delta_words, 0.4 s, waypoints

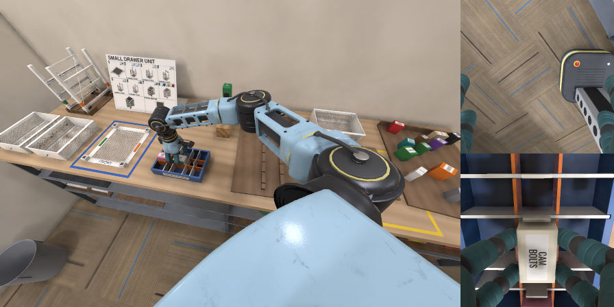R -224 558 398, 0 100 1, -20 1 -98, 27, tips 18 -22 131, 19 22 131, -19 22 131, -19 -22 131. L -533 258 -113, 0 100 0, 75 0 66, 112, tips 19 66 131, 19 -66 131, -19 -66 131, -19 66 131. Base. Head -41 53. Camera 1400, 0 80 60, 100 0 0

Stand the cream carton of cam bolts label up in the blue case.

R right 0 tipaway 0 open 15t500488500i500512500m500513500r500488500 L away 1 tipaway 0 B500500500 E501500
